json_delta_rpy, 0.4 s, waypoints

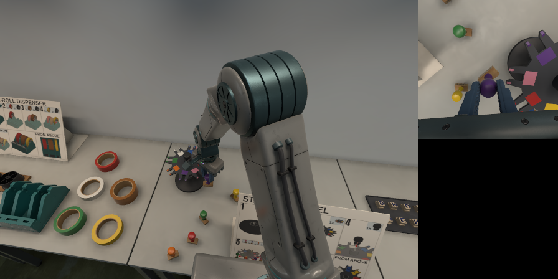R 441 217 162, 0 0 -100, 57 82 0, 25. Base. Camera 4 160 812, 70 8 -71, 12 -99 0

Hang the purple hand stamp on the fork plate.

{"arm": {"position": {"x": -37.8, "y": 78.6, "z": 2.8}, "rotation": {"roll": 0.2, "pitch": -0.1, "yaw": -2.8}, "grip": 0.14}}
